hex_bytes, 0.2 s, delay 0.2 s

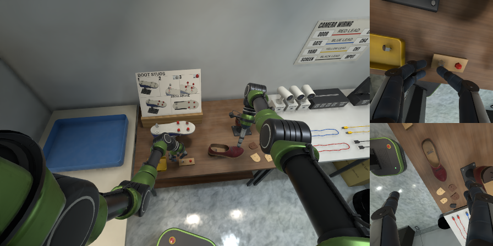R 291 753 503, 0 100 0, 28 0 96, 126, tips 0 -75 146, 12 74 147, -12 74 147. L -44 980 469, 1 100 1, 98 -1 19, 20, tips 0 19 145, 12 -18 147, -12 -18 147. Base. Camera 1817, 0 80 60, 100 0 0

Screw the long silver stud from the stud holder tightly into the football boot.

8008008008008008000008008008008008008008008008007FF80A7FB7F8800808D7D800800800800800800800800800800800800
